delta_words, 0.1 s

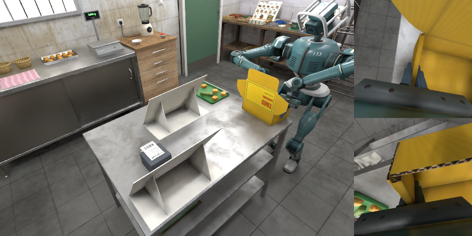R 452 780 1183, -37 90 -22, 54 2 -84, 9. L 580 764 992, -39 89 -25, -54 0 84, 9. Base. Camera 1634, -4 60 80, 100 6 0

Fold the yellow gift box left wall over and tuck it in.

R left 2 down 5 away 2 tipaway 1 tipleft 3 close 9 L left 3 down 5 near 4 tipnear 1 tipright 1 open 15 B500500500
